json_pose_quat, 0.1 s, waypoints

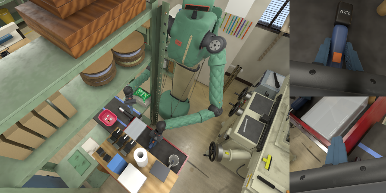R 787 -88 92, 54 63 -56, 75 -66 -1, 0. L 892 227 21, 63 2 -78, 3 -100 0, 30. Camera 1167 417 1355, -40 -35 -85, -62 79 -3
{"right": {"position": [0.787, -0.088, 0.092], "rotation": [0.198, -0.805, -0.363, -0.424], "gripper": 0.000}, "left": {"position": [0.892, 0.227, 0.021], "rotation": [0.005, -0.943, -0.013, -0.334], "gripper": 0.030}}

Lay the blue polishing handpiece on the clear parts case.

{"right": {"position": [0.787, -0.088, 0.093]}, "left": {"position": [0.892, 0.227, 0.025], "rotation": [0.002, -0.943, -0.010, -0.332], "gripper": 0.020}}
